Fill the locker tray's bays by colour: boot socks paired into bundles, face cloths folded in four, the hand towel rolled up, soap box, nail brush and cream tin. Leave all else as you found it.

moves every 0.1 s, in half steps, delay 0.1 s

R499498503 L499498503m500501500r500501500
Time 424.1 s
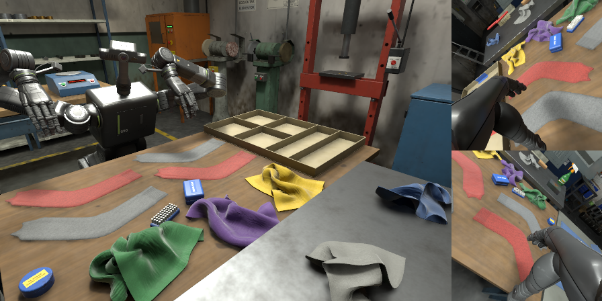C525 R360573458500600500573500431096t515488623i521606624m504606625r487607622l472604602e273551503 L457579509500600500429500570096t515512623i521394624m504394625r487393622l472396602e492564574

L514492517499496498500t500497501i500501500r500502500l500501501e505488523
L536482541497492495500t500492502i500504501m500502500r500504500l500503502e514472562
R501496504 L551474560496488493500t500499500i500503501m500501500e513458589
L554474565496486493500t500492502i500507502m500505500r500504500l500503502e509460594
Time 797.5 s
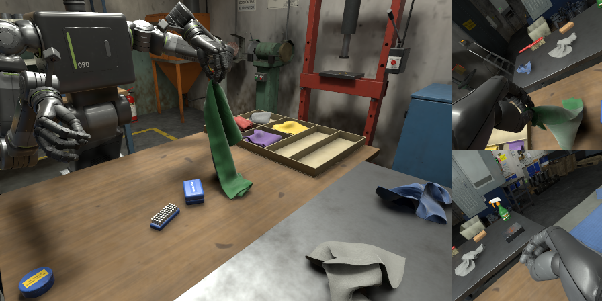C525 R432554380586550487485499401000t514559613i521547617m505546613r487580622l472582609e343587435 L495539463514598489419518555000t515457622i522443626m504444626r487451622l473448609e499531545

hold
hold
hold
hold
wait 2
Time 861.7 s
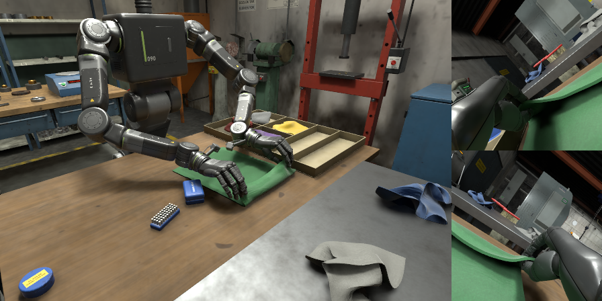C525 R514612417556570456551429451000t516544623i517558626m505555625r487550622l472552609e400572455 L556613458558570459449571550000t515454622i518442626m503447624r487450622l473448609e525559560

R494498506t503525487 L494500506
R493498507t502519491i502483493m500495497r500502500l500502500 L493500507t503484492i502516494m501504498r500498500l499498500
Rt500506498i502490496m500499499r500505500l500505500 L494498506t501497499i502508498m501500500r500495500l499495500
R497496502t499492501i503501499m500505500r500510500l502507500 L496498505t500510502i502499499m501494500r500493500l500493500
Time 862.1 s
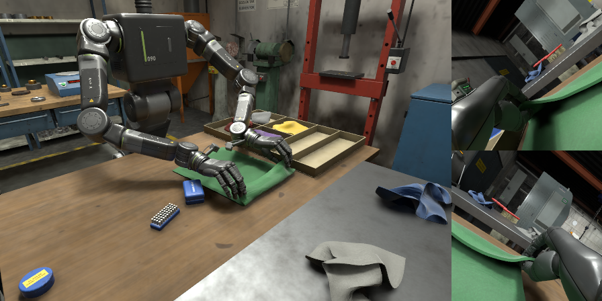C525 R514612418556571456551429451000t516544623i518559626m504555625r487550622l472552609e399573456 L555613459557571459449570550000t515455622i518442626m503447624r487450622l473448609e525559561

R498496501t498489502i502501499r500509500l500508500 Lt499512503i502498500m501493501r500492500l500493500
Rt498488501i502501499m500505500l500506500 Lt498513502i501498499m500493501r500493500l500494500
Rt499493501m500502501l499504500 L499496503t499507501l500496500
Rt500498500 Lt500502500m500499500l500497500
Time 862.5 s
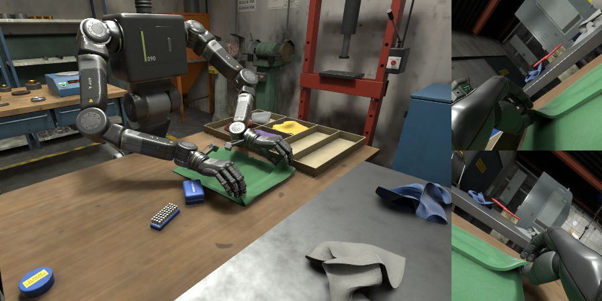C525 R513612418556570456551429451010t515534624i521560625m504560625r487560622l473561609e398573456 L555613460558571459449570550011t515466624i521440626m504440625r487441621l472440609e525559561

Rt500498500i500503500m500502500r500503500l500504500 Lt500501500i500498500m500499500r500497500l500496500
R496496505 L497496502t500501500i500498500m500498500r500497500
R494494506 L493494504t500502500i500498500l500497500
R491492508i500502500m500502500r500502500l500502500e490494492 L489492509i500498500m500498500r500498500
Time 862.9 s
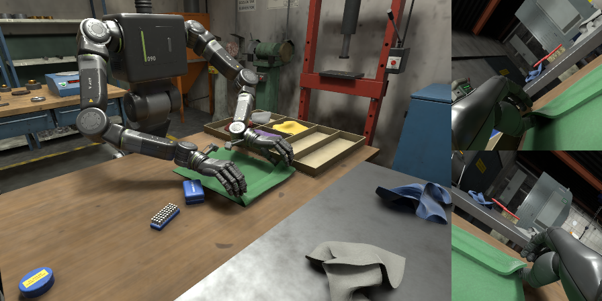C525 R513612418556570456551429451015t515531624i521561625m504562625r487562622l472564609e398573456 L555613460558570459449571550015t515468624i521438625m504438625r487438621l472436609e525559562

R489488512501500502500t500499500i500502500m500502500r500502500l500502500 L487490513t500502500i500498500m500498500r500498500l500498500
R484486515 L485488514e511492510
R483486518t500498500i500502500m500502500r500502500 L484486515501500502500t500502500i500498500e512492511
R485484517501500502500l500501500 L483482514i500499500m500499500r500499500l500499500
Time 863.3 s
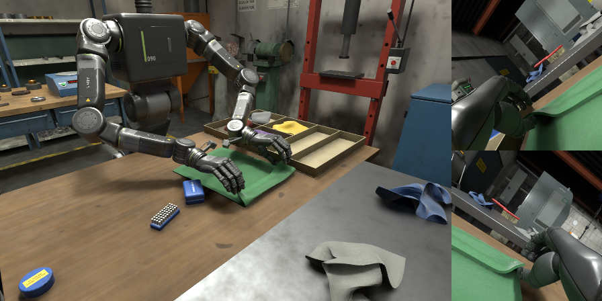C525 R511610420555571457552430451019t515530624i521564625m504564625r487565622l472567609e395572454 L553611462558571459449570550020t515471624i521436625m504435625r487435621l472433609e526559564

R487480516t500497500i500502500m500502500r500502500l500502500 L484480513504500502500t500502500i500498500m500498500r500498500l500498500
R493476514510500508500i500502500m500502500r500502500l500503500 L488478508507502510500t500502500i500498500m500498500r500497500l500497500
R499474510517498515500t500497500i500502500m500502500r500502500 L494472502511504521500m500498500
R504470507522498519500t500497500i500503500m500503500r500503500l500503500 L496470498515506526500t500503500i500497500m500497500r500497500l500497500
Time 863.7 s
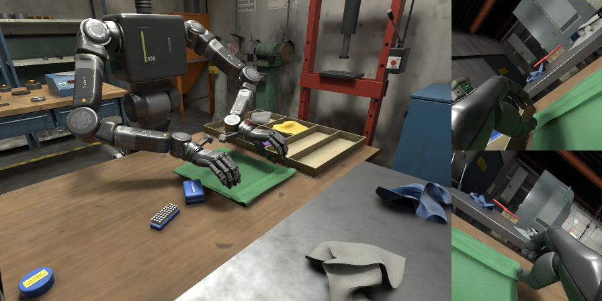C525 R508606424553574459553433449024t515527624i521566625m504566625r487567622l472569609e392571453 L549608464555574460447567552024t515473624i521434625m504434625r487433621l472431609e529557566

R509470506523498521500 L497468495516506528500i500498500m500498500r500499500
R510470505523498521500t501497500i500503500m500504500r500503500l500503500 L498470494515506526500t501504500i500496500m500496500r500497500l500497500e525458498
R513472506523496521500m500502500 L499470491515506526500t501502500i500498500m500498500r500498500
R514482503524498518500t500497500i500503500m500503500r500503500l500503500 L502478489514504529500t500503500i500497500m500497500r500497500l500497500
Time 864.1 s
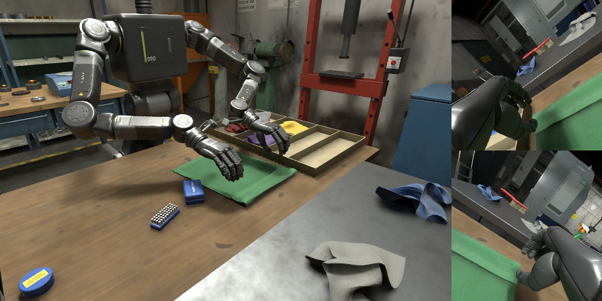C525 R510601425543586472563450440030t515524624i521569625m504570625r487570622l472572609e395564446 L548603463538587467438550561030t515476624i521431625m504431625r487430621l472428609e534550568

R517488501524498518500 L505488485512504530500t500502500
R519494500525498520500t500497500i500503500m500503500r500503500l500503500 L508494483512502530500t500503500i500497500m500497500r500497500l500497500
R521496499525498520500e543464482 L510498482512502530500m500498500r500498500
R521498496524500518500t500497500i500503500m500502500r500503500l500503500e545464485 L511498481512502530500t500503500i500497500m500497500r500497500l500497500
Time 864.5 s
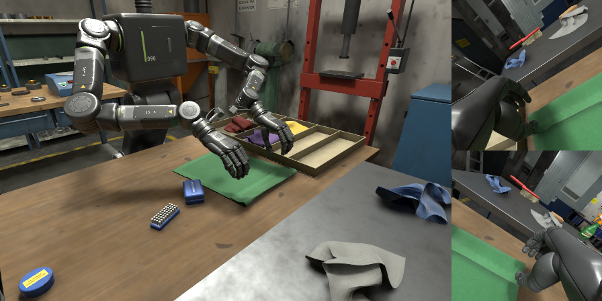C525 R513599426530595489569470434036t515521624i521573625m504573625r487573622l472575609e402557441 L548601461518595475431530566036t515478624i521428625m504428626r487427622l472425609e537543565

R520498494525500517500m500502500 L512500482512502530500
R520502494525500517500t500497500i500502500m500502500r500502500l500502500 L511502483511504528500t500503500i500498500m500498500r500497500l500498500
R520504494524500518500t500499500 L510504482511504528500r500499500
R520508494522500519500 L510508482515502526500t500501500
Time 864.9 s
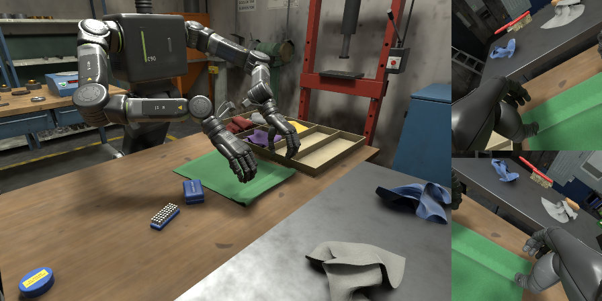C525 R517600425519598504572489431041t515519624i521575625m504575625r487576622l472578609e411551439 L550602457499599483428511569041t515481624i521425625m504425626r487425622l472422609e537538559

R519512492520500520500 L510514482519500521500
R519518492520500520500 L510518482520498520500
R518520491519500519500r500499500 L510520482520498520500t500499500i500501500
R515520493518500520500i500499500m500499500 L508518483518500520500
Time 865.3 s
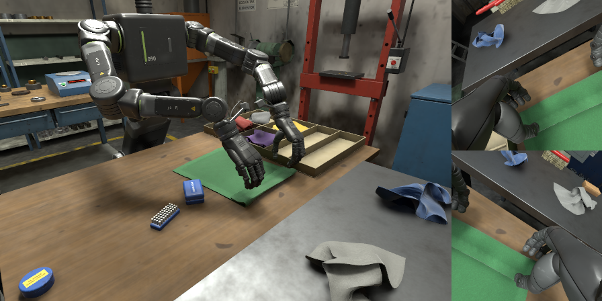C525 R521603424505598520572511431043t515518624i521576625m504576625r487576622l472578609e423546442 L552605454481598495429490570043t515482624i521424625m504424626r487424622l472422609e533536548

R515516493516500518500 L507518486516500518500m500501500
R511510498511500514500 L503512491512500511500
R503504501 L499506498506500506500
R497500502500500500500
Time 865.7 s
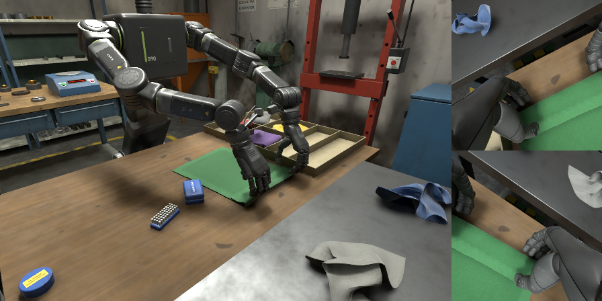C525 R524607423492594533569529434042t515518624i521575625m504575625r487576622l472578609e438541449 L553609450467594507432471567042t515482624i521425625m504424626r487424622l472422609e522536533

hold
hold
hold
hold
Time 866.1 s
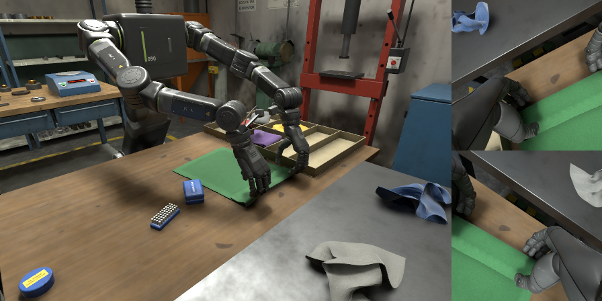C525 R524608423491594534569531435042t515518624i521575625m504575625r487576622l472578609e438541450 L553609450466594508432469567042t515481624i521425625m504425626r487424622l472422609e521536532

hold
R496498501
hold
hold
hold
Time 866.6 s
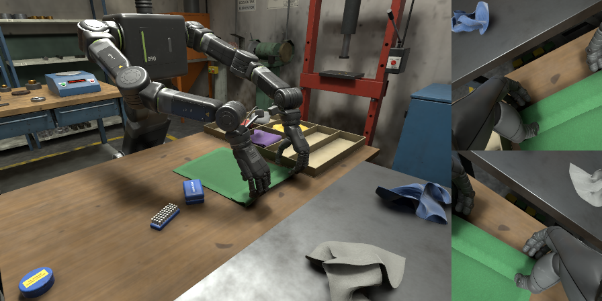C525 R524608422491594534569531435042t515518624i521575625m504575625r487576622l472578609e438541450 L553610450466594508432469567042t515481624i521425625m504425626r487424622l472422609e521536532

R499504503495500496500 L499504506496500493500
R498510504489500490500 L497510509491500489500
R496516505487500487500 L494514513487500487500e534512545
R496514505487500487500 L493514512487500487500
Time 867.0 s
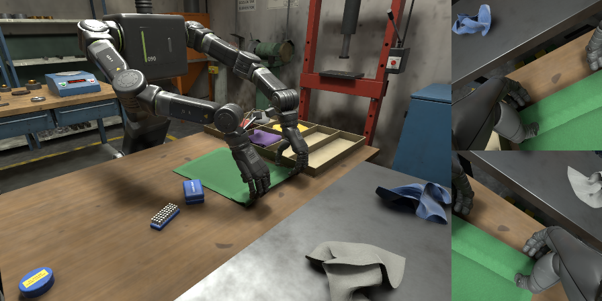C525 R524610422493595531570526434042t515518624i521575625m504575625r487576622l472578609e435543449 L553611451469595506431474567042t515481624i521425625m504425626r487424622l472422609e524537536

R497514507489500486500 L494514509487500487500
R497514507490500488500 L493516507488500489500
R496514505491500489500 L493514504490500492500
R498514504493500493500 L495514503493500493500
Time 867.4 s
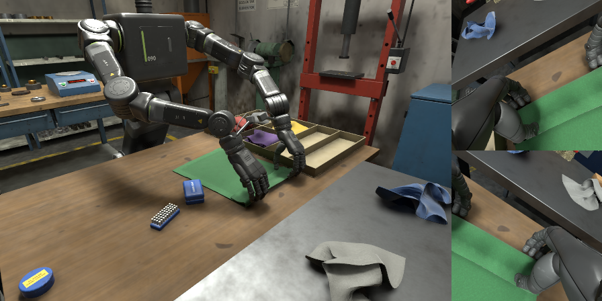C525 R524613423503598521572513432042t515518624i521575625m504575625r487576622l472578609e429548447 L552615452479598496429488570042t515481624i521425625m504425626r487424622l472422609e529539544

R497514502496500493500 L497514502494500494500
R498514504497500495500 L497514502495500496500
hold
Rt500502500i500498500m500497500r500497500l500498500 Lt500497500i500502500m500502500r500503500l500502500
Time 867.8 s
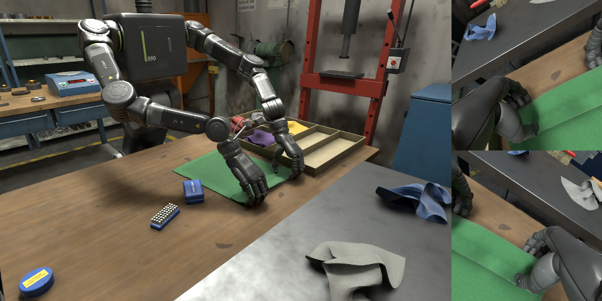C525 R524617423507598518572507431042t515518624i521575625m504575625r487576622l472578609e426551447 L552618452483598492429493570042t515482624i521425625m504426625r487424622l472422609e529541546

R500500500t501505500m500499500r500495500l500494500 L498502501t500495500m500501500r500507500l500507500
R501500497t501515497i499493499m500496499r500495500 L500502500t501486498i500506499m500504499
R501498497t502526493i499487497m500494498r500496500l500495500 L502500499t502476494i499512498m500507499r500505500l501505500
R502498496501500502500t502530490i499485496m500492498r500497500l500496500 L502500499503500501500t503470490i499516496m500509498r500503500l501503500
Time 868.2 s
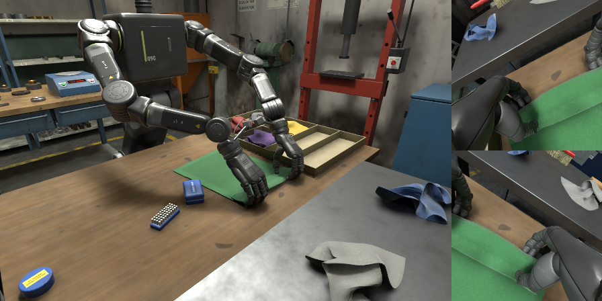C525 R524617423507598518572507431030t516526623i521570625m504572625r487571622l472573609e427551448 L552618451483598492429493570031t516474624i521429625m504428625r487430622l472428609e529542546

Rt502519494i500489498m500493499r500496500l500496500 L502498499t502476491i500514497m500509498r500504500l500504500
R502498499t500505499i500495500m500495500r500495500l500495500 L502498499501500502500i500510497m500508498r500505500l500505500
R502496499t500498502i500497501r500495500l500495500 L502498499t501488496i500511497m500507499r500505500l500505500
R502496499501500502500t499497502r500495500l500495500 L502498499501500502500t501487495i499512497r500505500l500505500
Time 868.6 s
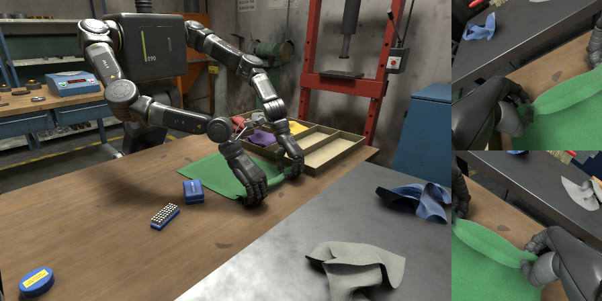C525 R525617422506598519572508431006t517543619i521562623m504565623r487567622l472569609e428551448 L553618451482598493429492570006t517457619i521437624m504436623r487434622l472432609e528541544

R502498499t500500501i500496499m500497500r500495500l501495500 L502498499t500493498i500509498r500504500l500504500
R502498499501500502500t500503500i500495499 L503498498t499500501i500505500m501503500r500504500l500504500
R501498497t500504499m500497500 L503498498501500502500i500505499
R501498497t500505499i500495499r500498500l500499500 L503498498t499495499i500507498m500504499r500502500l500502500
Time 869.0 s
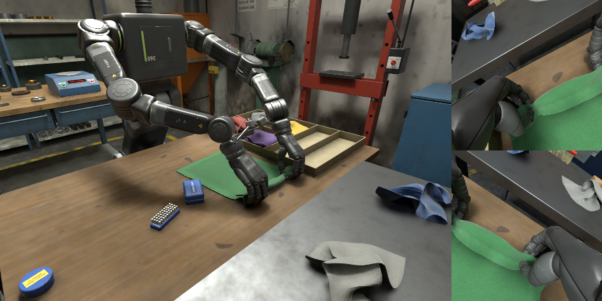C525 R525616422505598519572510432006t516540621i521561624m504562624r487561622l473562609e430550449 L554618450481598494429491570006t517458620i521438624m504437624r487439622l472437609e527541543

Rt500506498i500494498m500497499l500498500 Lt500490497i500509497m500506498r500502500l500502500
Rt501510497i500493498m500496499r500498500 Lt500487495i500510497m500506498
Rt501513495i500491497m500495499l500498500 Lt501485494i499512496m500507498
Rt501515494i499489497m500495499 Lt501482492i499514495m500508497r500501500l500501500
Rt502518492i499487496m500494498r500498500l500499500 Lt501480491i499515495
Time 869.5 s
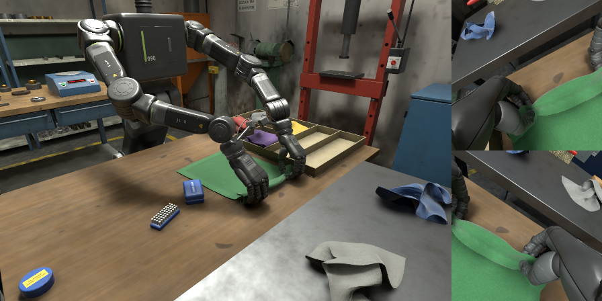C525 R526616421505598520572510432003t517541621i521560624m504560624r487558622l473560609e430549449 L554618450480598494429490570005t517459621i521439625m504439625r487442622l472440609e526541542

Rt502520491i499486495m500493498l500498500 Lm501508497r500501500l500501500
Rt502521490r500497500 Lt501480491m501509497r500502500l500501500
Ri499485494m500493497l500498500 Li500516494l500502500
R498500501501500502500t502521490m501492497l500498500 Lt501479490r500502500
Lm501510496
hold
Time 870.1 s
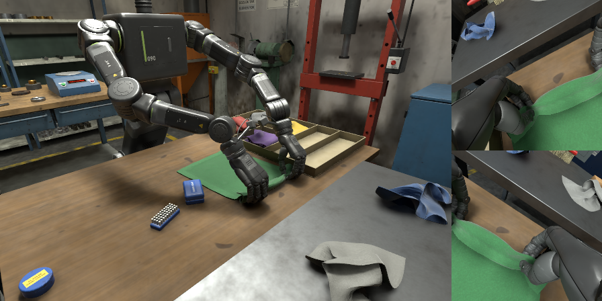C525 R526616421505598520572510432002t516542621i520559625m504559625r487555622l473557609e431549449 L554618450480598494429490570003t517458621i522440625m504439625r487445622l472443609e526541542

Rt503522490m500492497r500499500 Lt501479490i498516494l500501500
Ri500484494 Lm500510496r500501500
R497496499496500498500 L500494500498500497500
R499488498492500491500r500499499l500499500 L502484499492500491500i499517494
R501480497487500487500m501491496r500498499e475502483 L503476498489500486500
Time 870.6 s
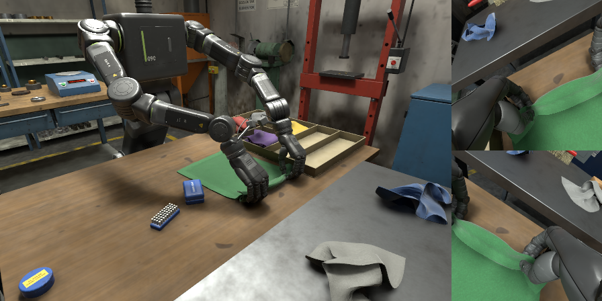C525 R526616421505598519572510432001t516543622i520559625m504559625r487555622l473556609e430549449 L554618450481598494429491570003t517458621i521440625m504440625r487445622l472444609e527541542

R502474496486500485500t503522489i500483494e476500482 L504474499487500487500t500486494i500513495m500508497r500501500
R502472496486500485500 L504474499486500485500t499493498i500509497m500506498l500501500e519492521
R502476499484500482500 L502476499484500482500t499494498
R502478499481502479500i501482493l500499500 L500478500480500480500
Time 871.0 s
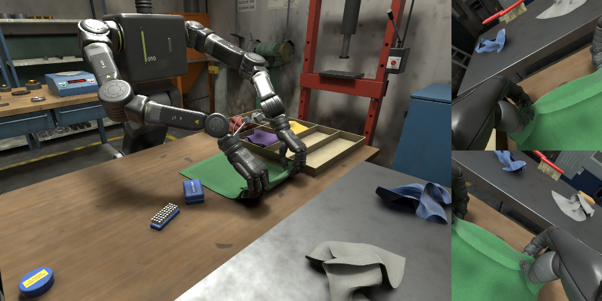C525 R527611420516598508573494432001t516543622i519559625m504559625r487553621l473555609e425550445 L556612448493598483429506570003t517458622i521440626m503440626r487446622l472444609e531540547

R500480500480500480500m500490496 L497480502480500480500t499491497m501506498
R496484505480500480500t502523489 L494484506480500480500t500488496i499511496m501507497
R492488510481500479500 L491488508480500480500t499490497
R485494514480500477500t501523489r500499500 L487494513480500480500t500489496
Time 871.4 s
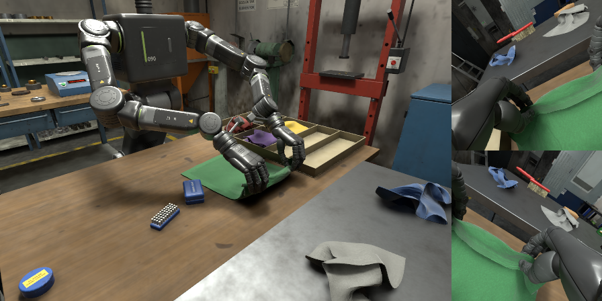C525 R527607419531595494570473434001t518543622i523559626m504558625r487553621l473554609e418554445 L556609448507595469431527568003t517457622i521440626m504440626r487446622l472445609e533543554

R483496518479500478500i497482493 L482496516479500478500t500486494i500513495m500508497r500501500
R480502520480500480500t501523489l500499500 L479502519479500478500t500483492i500515494m500509496e485544536
R481506522480500480500r500499500 L478506521480500480500t501481491i500517494m500510496
R478510521482500480500m501490496 L478508521481500481500t501478489i499518493m501511495
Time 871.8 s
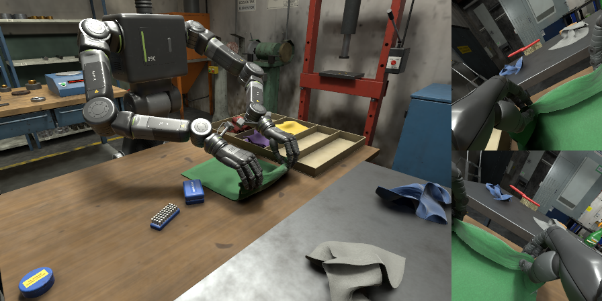C525 R525607422545587481564454439000t517543622i521560626m504558625r487552621l472554609e409563448 L554608451521587456437546562002t518457622i521440626m503440626r487447622l472445609e531552562

R476512522482500480500e466542536 L476512522481500481500l500501500
R477514520484500482500e471536536 L478512521484500482500m501511495r500501500
R478516521487500487500i499481492 L480516520489500486500t500481491i499517494m501510496
R480518518489500490500 L481518519491500489500t500483492i499516494
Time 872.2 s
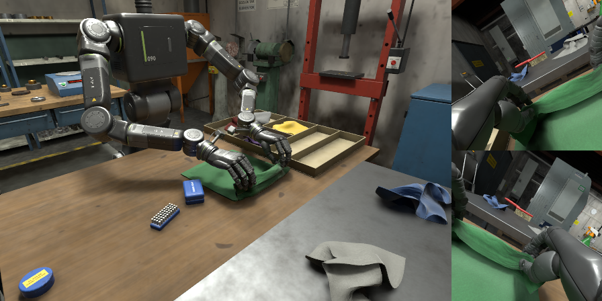C525 R520609426556578471558439446000t518544622i521560626m504558626r487552621l472553609e402572456 L550610454531578446444561556000t518456622i521440626m503441626r487448622l472446609e527560568

R482518516492500491500 L482520516490500492500t499485494i499515495m501509497
R484516513493500493500 L486514511493500493500t498493497i499511496m500507497l500501500
R491506508 L493506507t498493498r500501500
hold
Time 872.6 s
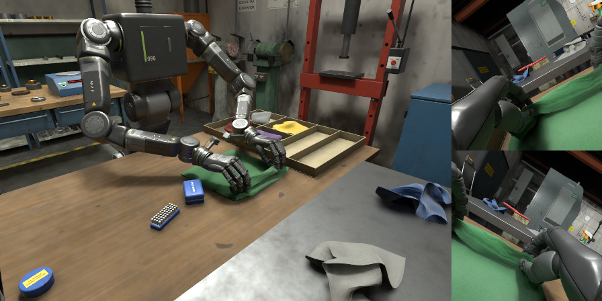C525 R517613429560573467554433449000t518544622i521560626m504558626r487552622l472553609e398577462 L547614457535573442447567552001t518457622i521440626m503441627r487448622l472446609e523565571

hold
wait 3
L500496500
hold
hold
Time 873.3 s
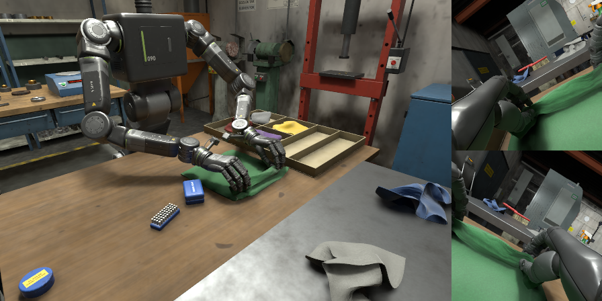C525 R517613429560573467554433449000t518544622i521560626m504558626r487552622l472553609e398577462 L547614457535573442447567552002t518457623i521440626m503442626r487449622l472447609e523565571

hold
R491498508499500498500 L491498508497500499500
R485496514498500497500 L484498515496500498500
R484498515 L482500516
R487498513 L484500513499500498500
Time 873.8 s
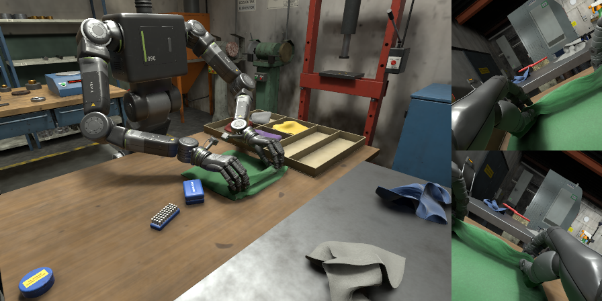C525 R516613430560573467554433449000t518544622i521560626m505558626r487552622l472553609e397578463 L546614458535573441447567552002t518457623i521440626m503442626r487449622l472447609e522566573

R489502509 L489502509
R491500508 L493502507
R493498504t500516493i499484494m500492496r500501500l500501500 L494500506t498495498i500509497m501505498r500498500l500499500
R495498503t498502499i500493497m500497498r500505500l500506500 L494498506t497503501i500504499m501501499r500494500l500494500
